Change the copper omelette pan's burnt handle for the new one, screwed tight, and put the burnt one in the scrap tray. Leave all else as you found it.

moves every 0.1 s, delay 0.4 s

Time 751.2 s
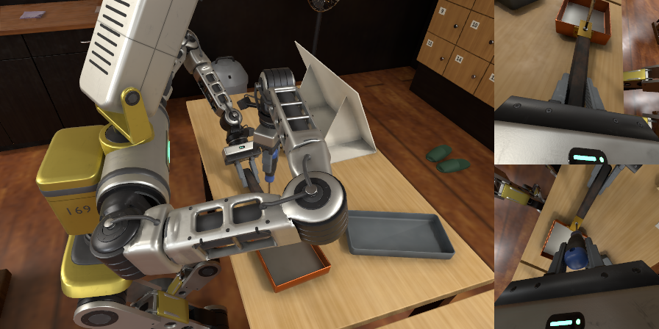C542 R515630397500600501545499589033e524585326 L505673424530557424407500464029e450599508

R500501499501492500500
R500501499501492500500
R502502501500492501500
R502502501500492501500
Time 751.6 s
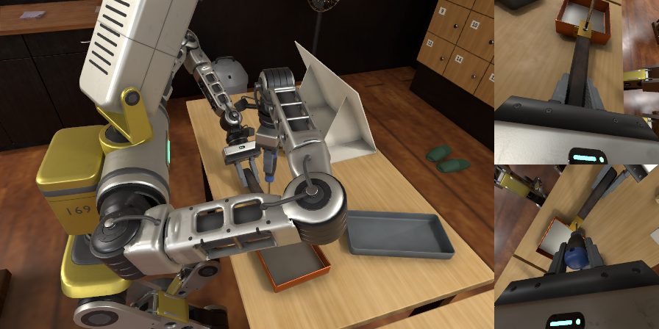C542 R515630397500600500533500595033e525586327 L505673424530557424407500464029e450599508

R500501501500492500500
R499501499501492499500
R500502499501492500500
R500501499501492500500
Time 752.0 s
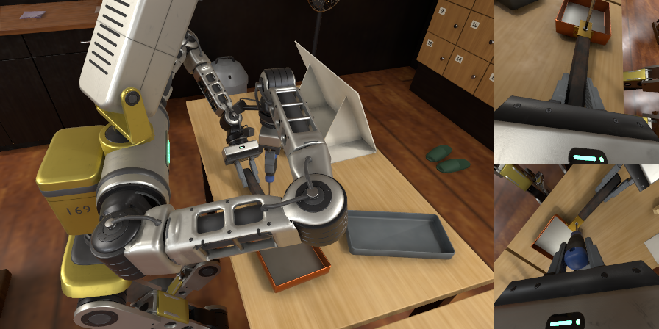C542 R515630397499600500521500598033e525587327 L505673424530557424407500464029e450599508

R500501501500492500500
R500502501500491500500
R500502501500491500500
R500501501500492500500
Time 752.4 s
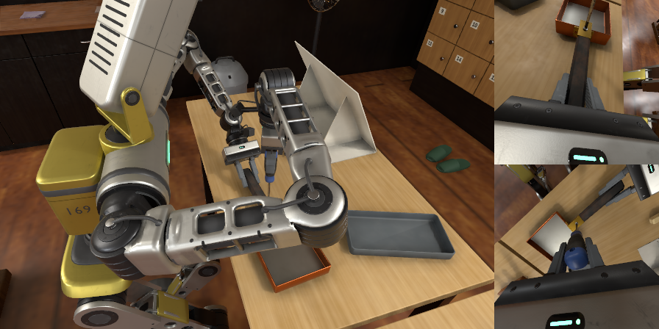C542 R515630397499600501509499600033e525588326 L505673424530557424407500464029e450599508

R500501501500492500500
R502501499501492501500
R502501499501492501500
R500501501500492500500
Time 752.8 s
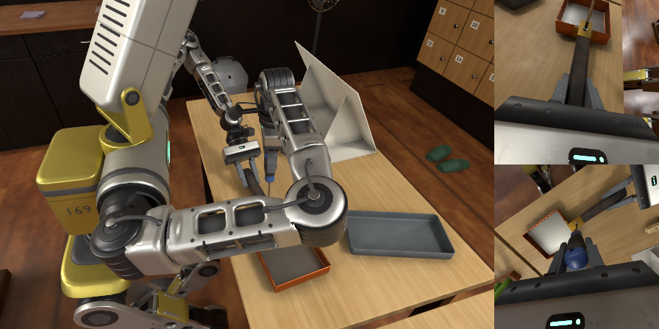C542 R515630397500600500496500600033e525588327 L505673424530557424407500464029e450599508

R499501501500492499500
R500501501500492500500
R500501499501492500500
R500501499501492500500
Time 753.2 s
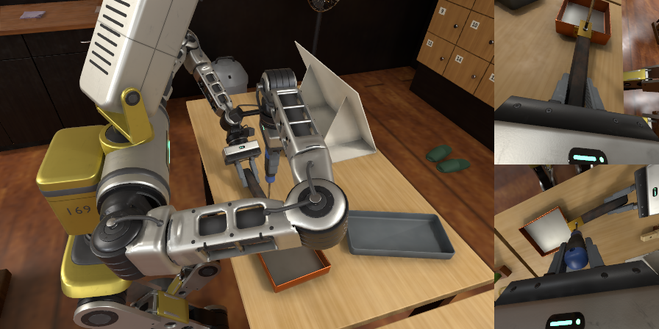C542 R515630397499600500484499599033e526589327 L505673424530557424407500464029e450599508

R500502501500492500500
R500502501500492500500
R500502501500491500500
R500500500500502500500
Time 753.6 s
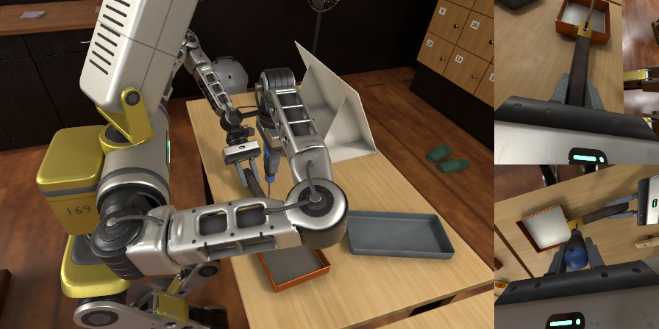C542 R515630397500600500472500596033e526590327 L505673424530557424407500464029e450599508

hold
hold
hold
hold
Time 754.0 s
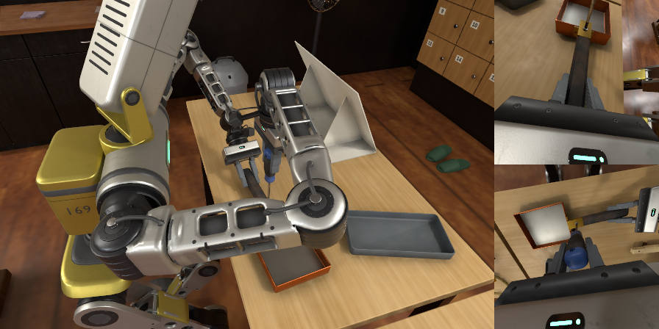C542 R515630397499600500463500593033e526590328 L505673424530557424407500464029e450599508

hold
R500501500
R500502500
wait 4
R500503500
hold
R500502500
hold
hold
R500503500
R500504500
hold
R500505500
R500505500500497500500
R500505500500490500500
R500505500500485500500
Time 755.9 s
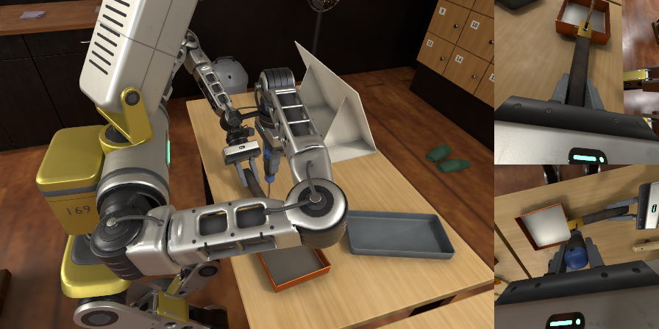C542 R515630397500600500468500595033e526590328 L505673424530557424407500464029e450599508

R500505500500483500500
R500505500500482500500
R501505500500482501500
R501505500500482501500
R500505499500482500500
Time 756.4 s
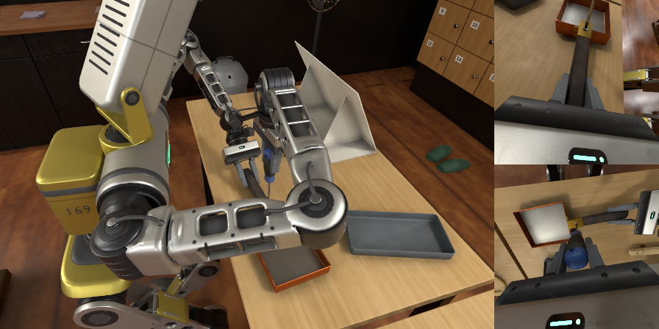C542 R515630397500600500458500591033e526591328 L505673424530557424407500463029e450599508

R500505499500482500500
R500505499500483500500
R499505501499483500500
R499505501499483500500
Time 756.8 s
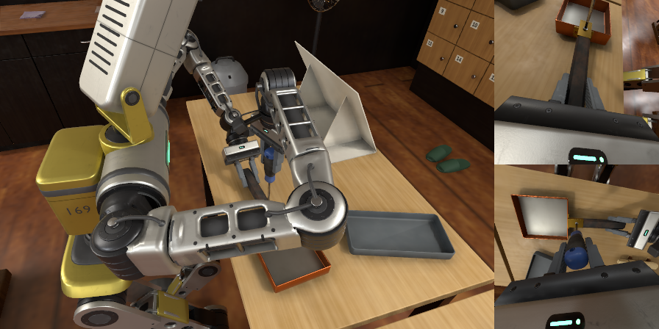C542 R515630397499600500437500577033e526592328 L505673424530557424407500463029e450599508

R499502499500488500500
R501499499500497501500
R501498499500502501500
R499498499500504500500
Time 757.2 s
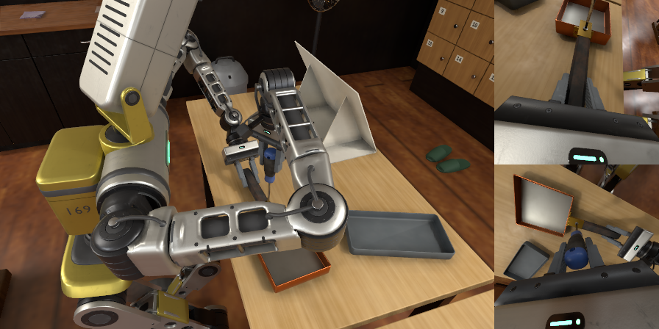C542 R515630397500600500419500559033e526593328 L505673424530557424407500464029e450599508

R500498499500504500500
hold
R500498501
R500497501
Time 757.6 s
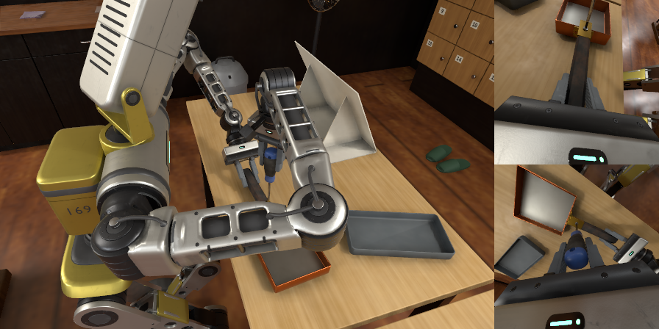C542 R515630397500600499415500552033e526594328 L505673424530557424407500464029e450599508

hold
R500499500
hold
hold
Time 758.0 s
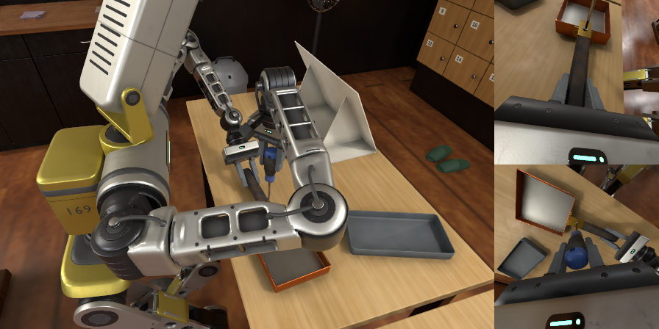C542 R515629397499600499417500555033e526593328 L505673424530557424407500464029e450599508

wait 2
Re499496499
hold
R500500500500510500500e497486496
R501500500500528501500e494474493
R500499500500541500500
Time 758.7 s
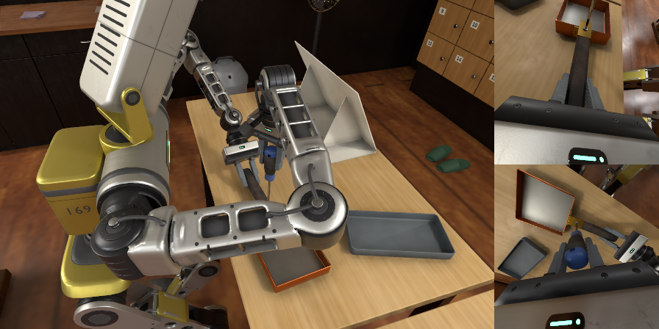C542 R515628397500600500417500555033e526593329 L505673424530557424407500464029e450599508

R500499500500545500500
R500500501500546500500e496490496
R500500501500546500500
R500500500500545500500
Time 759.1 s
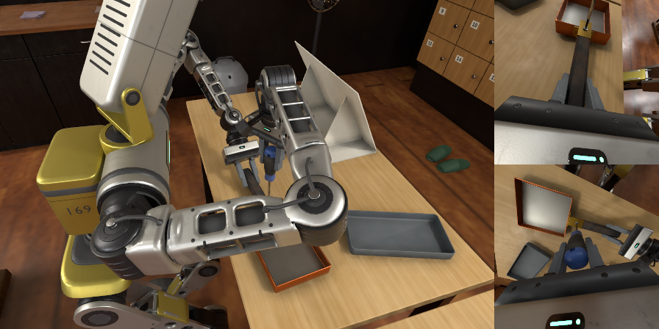C542 R515628397499600499428500570033e525586327 L505673424530557424407500464029e450599508

R500500498501545500500
R500499499501546500500e495488496
R500499500500546500500
R500500501500545500500
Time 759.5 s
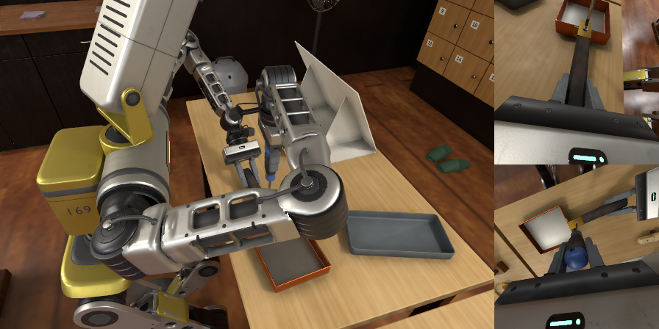C542 R515628397499600500489500599033e523581326 L505673424530557424407500464029e450599508

R500500501500545500500
R500500500500546500500
R500499500500546500500
R499500500500545500500
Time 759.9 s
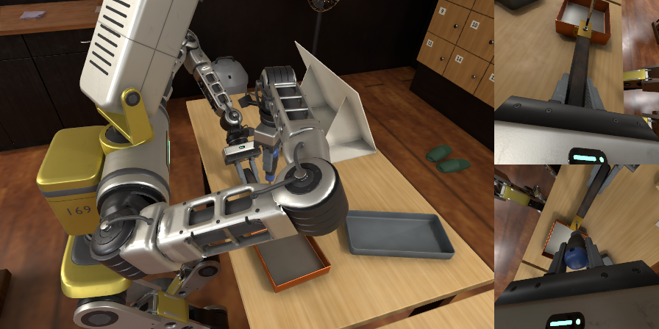C542 R515628397499600501554500584033e521577324 L505673424530557424407500464029e450599508

R500500500500545500500
R500500500500546500500
R500499500500546500500
R501499500500545500500
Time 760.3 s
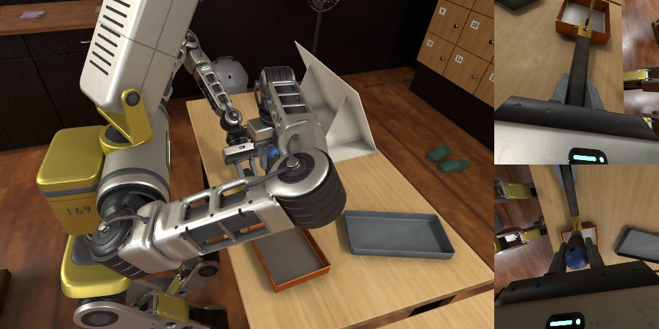C542 R515628397500600501595500531033e519573324 L505673424530557424407500464029e450599508

R501500500500545500500
R501500499500546500500
R500499500500546500500
R500499500500546500500e489484503
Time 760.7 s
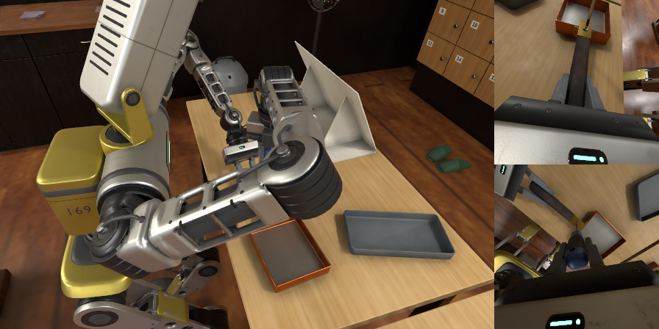C542 R515628397501600501593500465033e516568325 L505673424530557424407500464029e450599508

R500500500500545500500
R500500500500545500500
R500500499500546500500
R500499499500546500500
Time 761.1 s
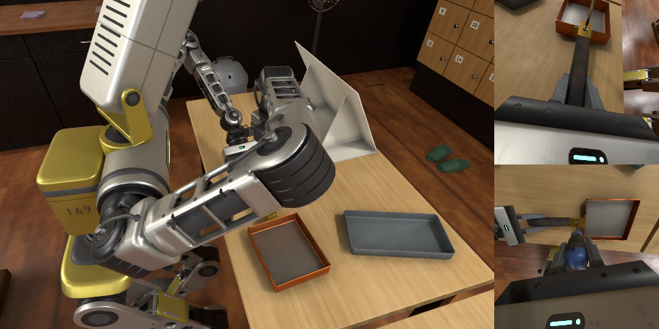C542 R516628397501600500550500413033e513563325 L505673424530557424407500464029e450599508

R499500500500545500500
R500500500500535500500
R500499500500517500500
hold
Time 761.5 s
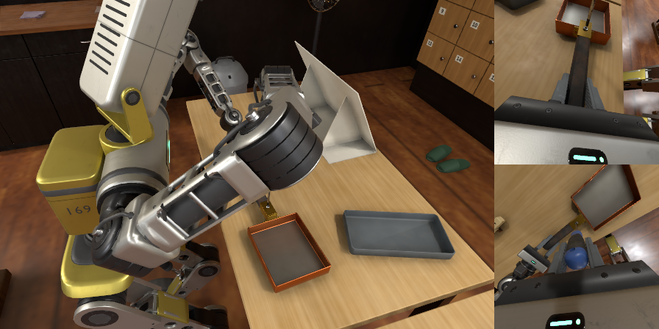C542 R516628397501600500484500401033e508557327 L505673424530557424407500464029e450599508

hold
R500500500500500500500
hold
hold
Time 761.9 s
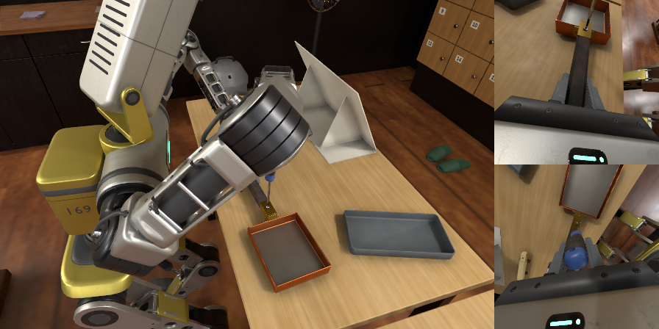C542 R515628397501600499440500420033e505553329 L505673424530557424407500464029e450599508

R500501500
hold
R500502500
R500503500
R501503500
R500503500
R500503500
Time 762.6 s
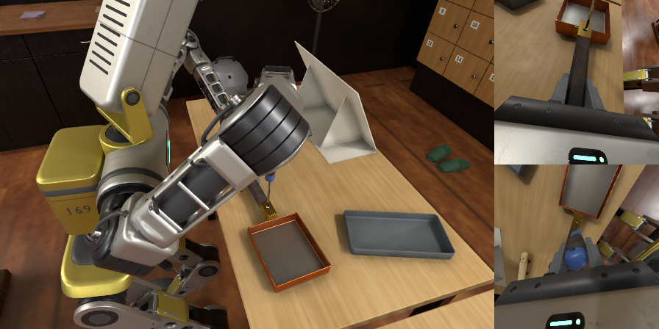C542 R515629397500600499439500421033e505553329 L505673424530557424407500464029e450599508

hold
hold
hold
hold
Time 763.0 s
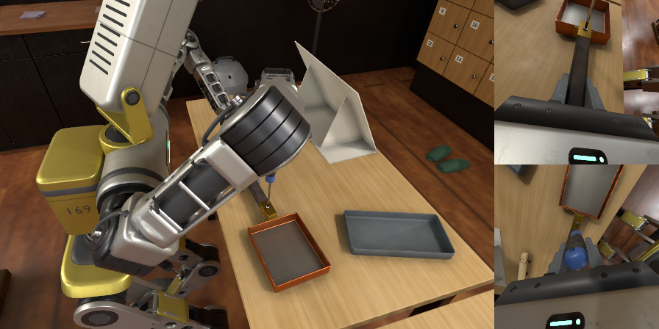C542 R516630397501600500439500420033e505553329 L505673424530557424407500464029e450599508

R500503500
hold
R500504500
hold
R500505500
R500505500500494500500
R500505499500482500500
R499505499500473500500
R500505499500471500500
R501505499500471501500
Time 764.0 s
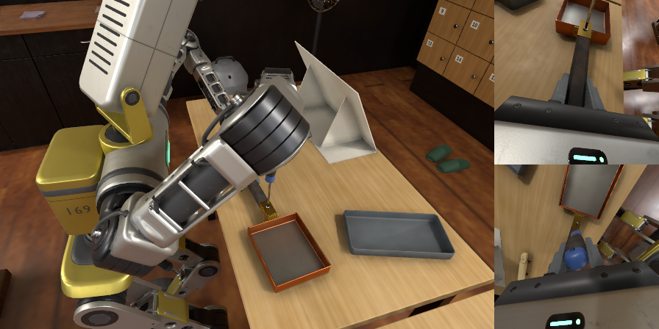C542 R516630397501600499439500421033e505553329 L505673424530557424407500464029e450599508

R501505499500470501500
R500505499500470500500
R500505501499470500500
R500505500499470500500
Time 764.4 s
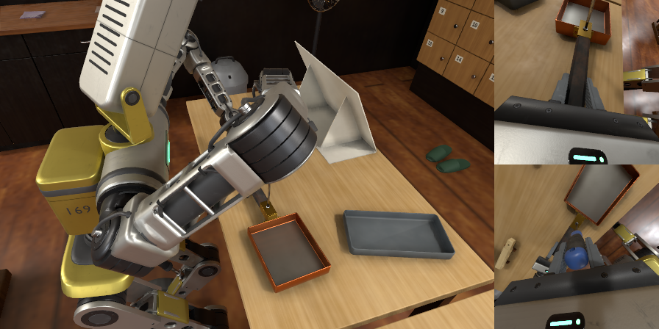C542 R515630397502600500468500405033e508556328 L505673424530557424407500463029e450599508

R500505499500471500500
R499505499500471500500
R500505499500470500500
R500505499500470500500
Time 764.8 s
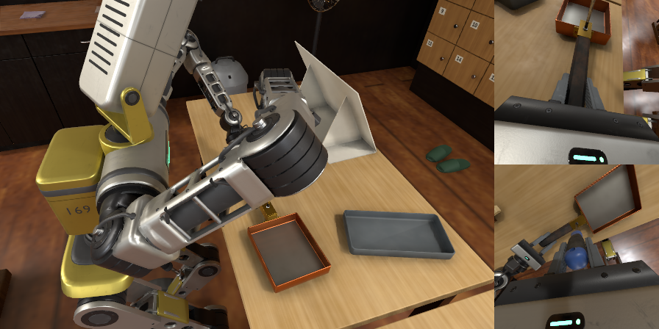C542 R516630397501600500512500401033e511560327 L505673424530557424407500463029e450599508

R501505499500470501500
R500505500499471500500
R500505500499471500500
R500505499500470500500
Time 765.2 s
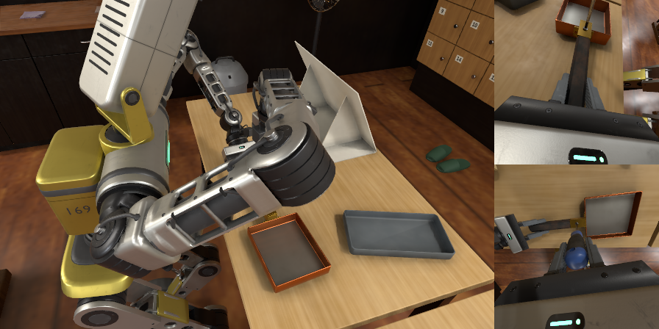C542 R515630397502600501547500412033e514564325 L505673424530557424407500464029e450599508

R500505498500470500500
R500505498500470500500
R500505500499471500500
R500505500499471500500
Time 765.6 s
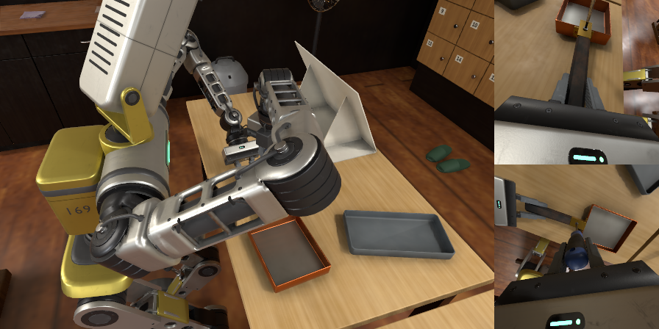C542 R515630397501600501583500444033e517568325 L505673424530557424407500464029e450599508

R500505500499470500500
R500505500499470500500
R500505500499470500500
R500505498500470500500
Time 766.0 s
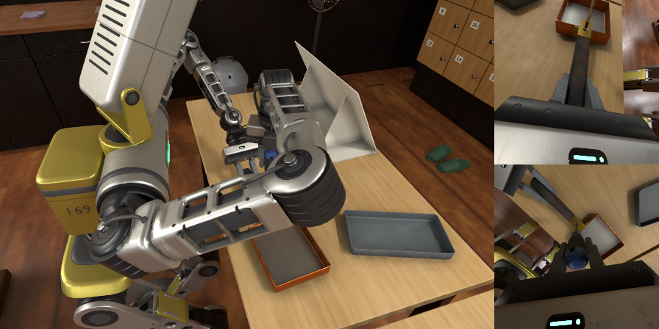C542 R515630397501600502599500485033e519572324 L505673424530557424407500464029e450599508

R502505498500471501500
R502505500499471501500
R500505500499470500500
R499505499500470499500
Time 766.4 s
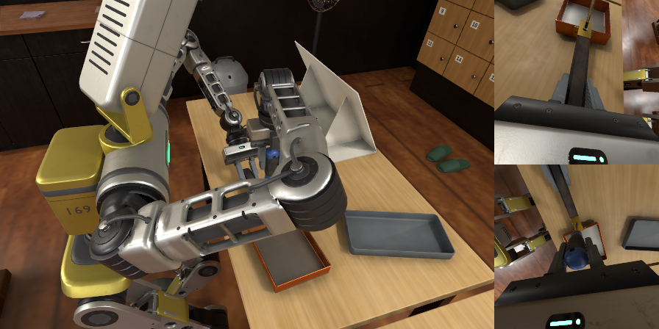C542 R515630397500600501596499528033e521576325 L505673424530557424407500464029e450599508

R500505499500470500500
R500505498500470500500
R500505500499471500500
R500505500499471500500
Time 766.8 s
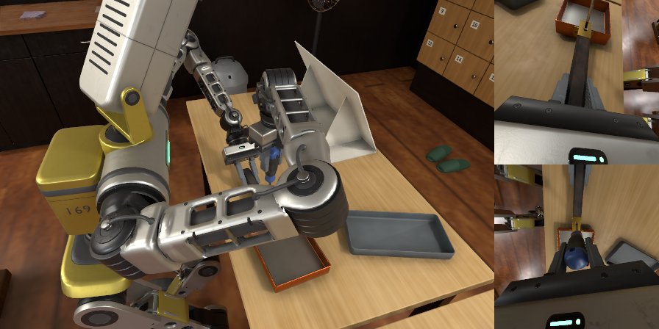C542 R515630397499600501575500566033e522579325 L505673424530557424407500464029e450599508

R500505500499470500500
R500505498500470500500
R500505498500470500500
R500505500499471500500
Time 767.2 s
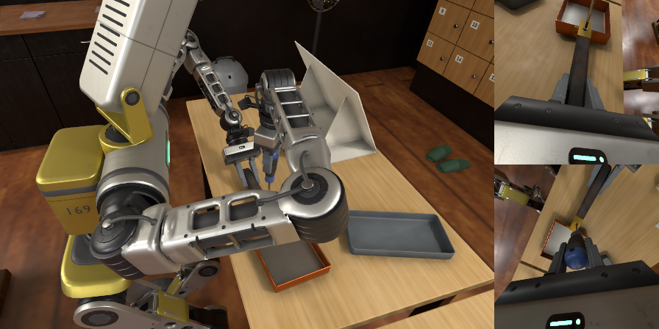C542 R515630397499600501541499591033e523582325 L505673424530557424407500464029e450599508

R501505500499471500500
R500505500499470500500
R501505498500470500500
R501505498500470500500
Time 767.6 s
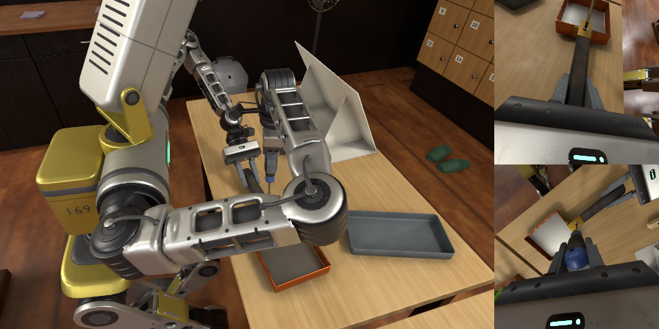C542 R515630397499600501504499600033e524585325 L505673424530557424407500464029e450599508

R501505498500471500500
R501505500499471500500
R501505500499470500500
R500502500499478500500
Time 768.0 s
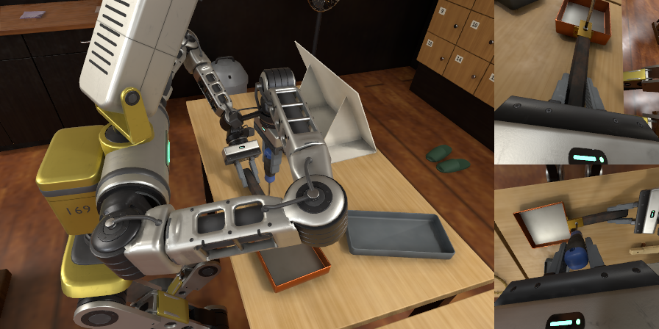C542 R515630397499600500456500590033e525588326 L505673424530557424407500464029e450599508

R500499500
R500498500499501500500
R500498499500504500500
R500499499500504500500
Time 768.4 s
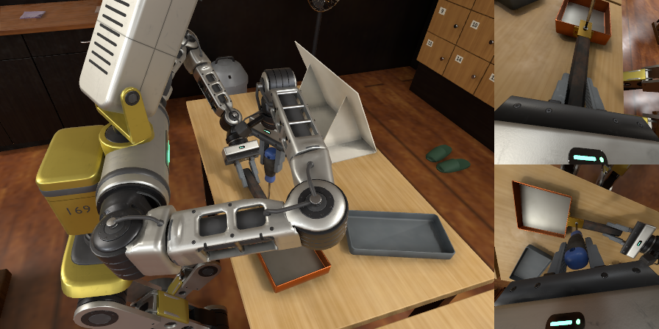C542 R515630397499600500423499563033e526591327 L505673424530557424407500464029e450599508

R500498500
R500498500
R500498500
R500498500
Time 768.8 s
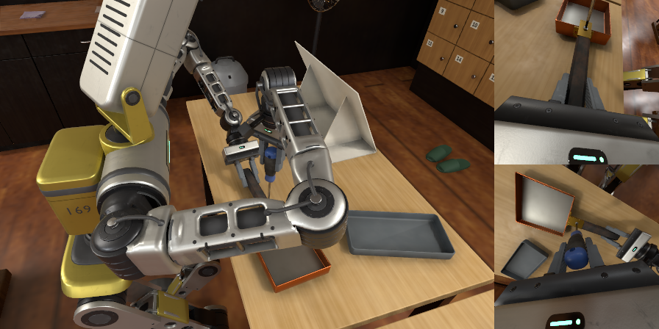C542 R515629397499600500420500560033e526590327 L505673424530557424407500464029e450599508

hold
hold
hold
hold
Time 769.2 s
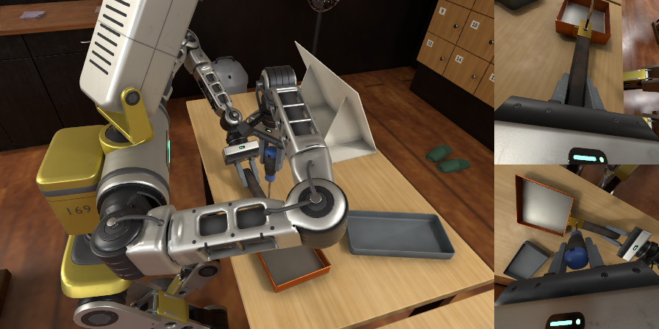C542 R515629397499600499421500561033e526590327 L505673424530557424407500464029e450599508

hold
Re499496499
hold
R500499500500510500500e497489498
R500499500500528500500
R500499500500541500500e496487497
R500500501500545500500
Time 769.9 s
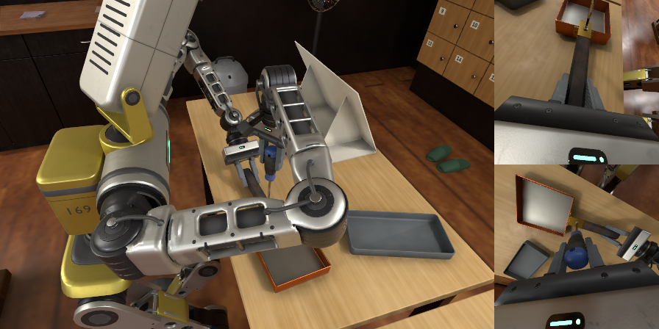C542 R515628397499600499421500561033e526589327 L505673424530557424407500464029e450599508

R500500500500546500500
R500500500500546500500
R500500501500545500500
R500500501500545500500e496488497
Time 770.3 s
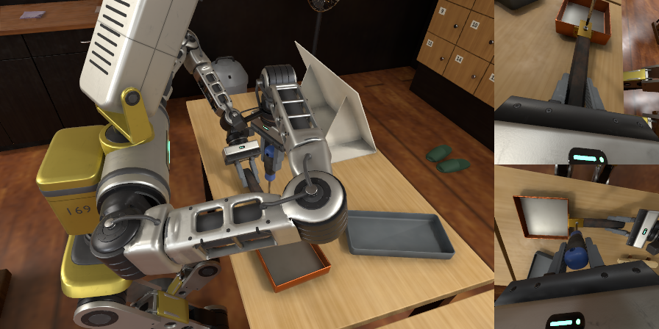C542 R515628397499600500447500585033e524585326 L505673424530557424407500464029e450599508

R500500500500546500500
R500499499501546500500
R500500499501545500500
R500500500500545500500
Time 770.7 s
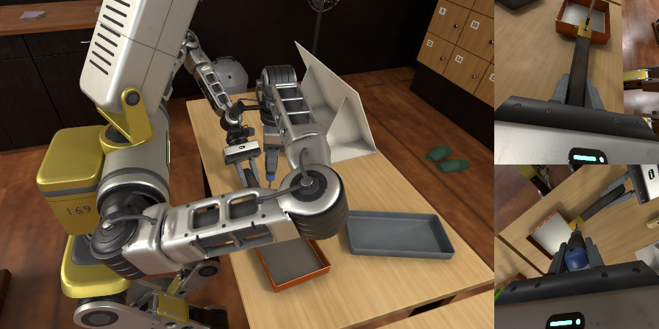C542 R515628397499600500504500600033e523581326 L505673424530557424407500464029e450599508

R500499500500546500500
R500499500500546500500
R501500500500545500500
R500500501500545500500
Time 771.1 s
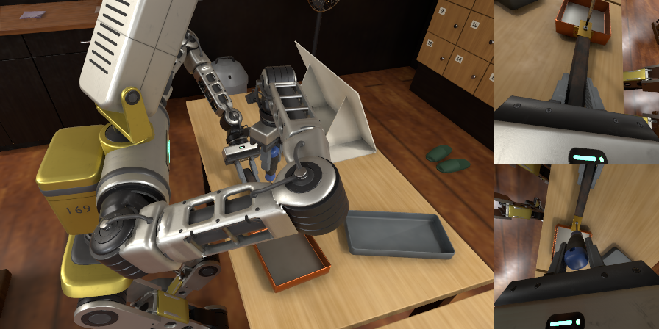C542 R515628397499600501572499569033e521576324 L505673424530557424407500464029e450599508

R500500501500546500500
R500500500500546500500
R500500500500546500500
R500499499500545500500e490486501
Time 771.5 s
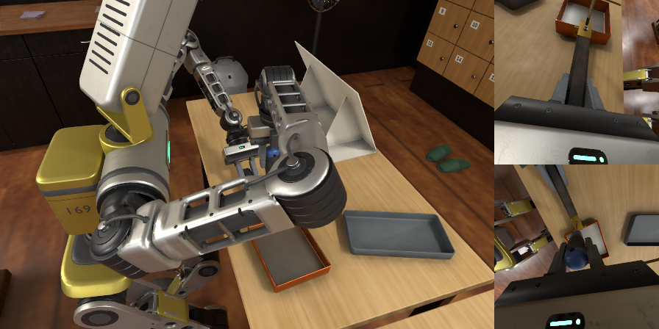C542 R515628397500600501600500508033e519572324 L505673424530557424407500464029e450599508

R500499500500545500500
R500499500500546500500
R500500500500546500500
R500500500500545500500
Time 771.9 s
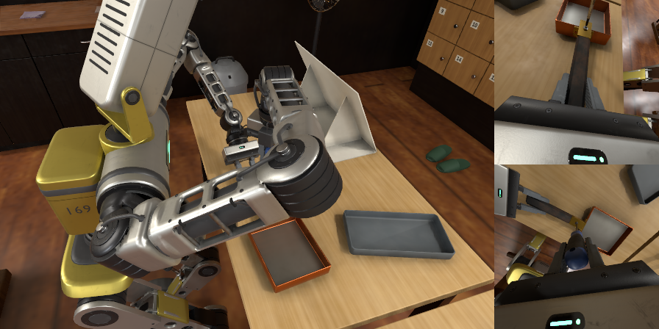C542 R516628397501600501582500443033e516567325 L505673424530557424407500464029e450599508

R500500499500545500500e488485504
R501499499500546500500
R500499500500546500500
R500500500500545500500
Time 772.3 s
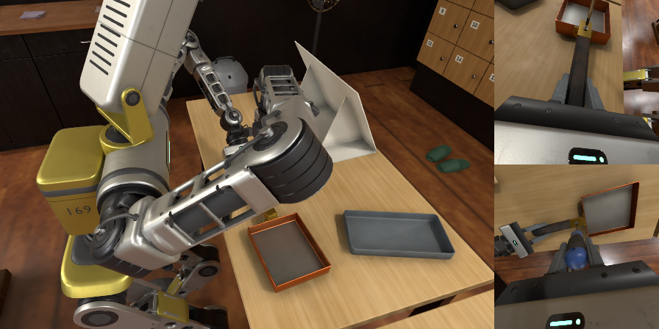C542 R516628397501600500528500404033e512562326 L505673424530557424407500464029e450599508

R500500500500535500500
R500499500500517500500
hold
R500500500
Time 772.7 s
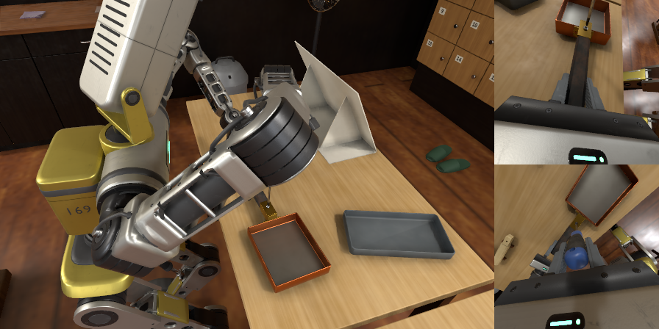C542 R516628397501600499461500408033e507556328 L505673424530557424407500464029e450599508

R500500500500500500500
hold
hold
hold
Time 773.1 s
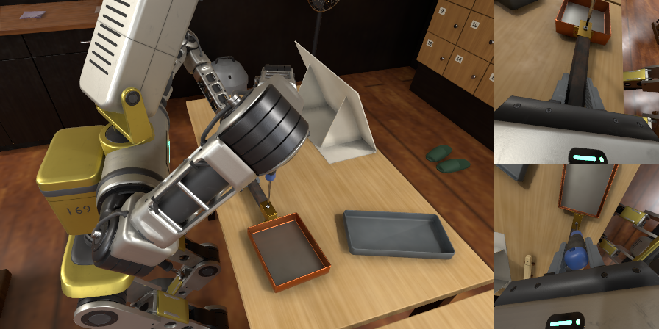C542 R516628397501600499434500425033e504553329 L505673424530557424407500464029e450599508

hold
R500500501
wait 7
R500500500
R500501500
R500502500
R500503500
R500503500
R500503500
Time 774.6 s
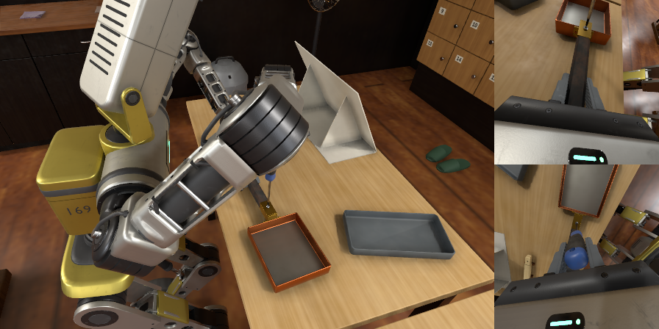C542 R516628397501600499434500425033e505553329 L505673424530557424407500464029e450599508

R500503500
hold
hold
hold
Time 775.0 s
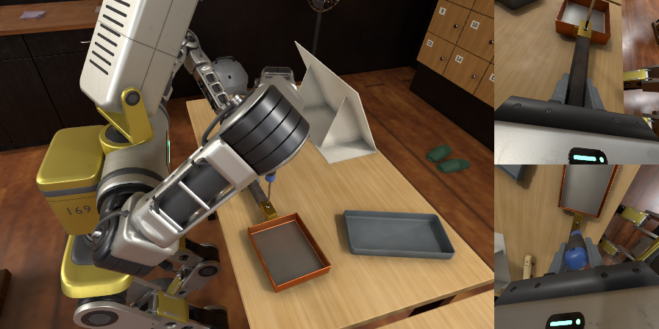C542 R516629397501600499434500425033e505553329 L505673424530557424407500464029e450599508

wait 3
R500504500
hold
R500505500
R500505500500494500500
R500505500500482500500
R500505500500474500500
R500505500500471500500
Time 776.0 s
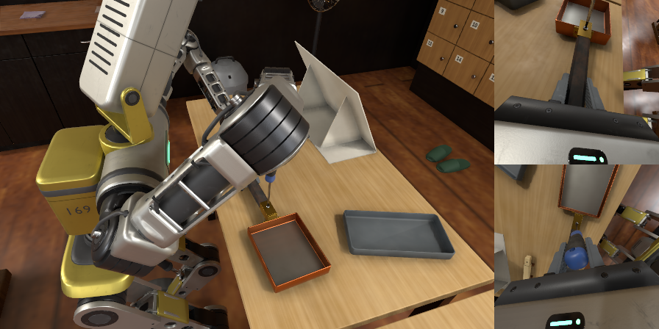C542 R516630397501600499434500425033e505554330 L505673424530557424407500464029e450599508

R500505500500470500500
R500505500500470500500
R501505498501471501500
R501505498501471501500
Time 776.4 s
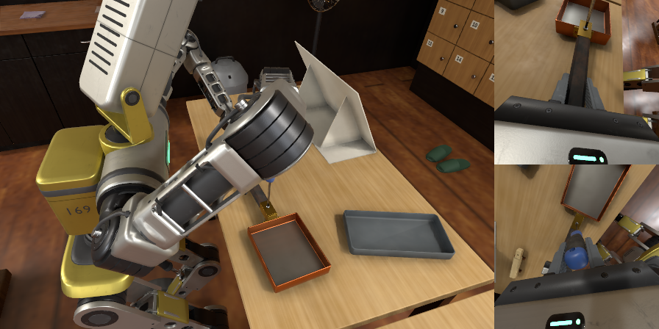C542 R516630397501600499452500412033e507555329 L505673424530557424407500464029e450599508

R500505500500470500500
R500505500500470500500
R500505499500470500500
R500505499500470500500
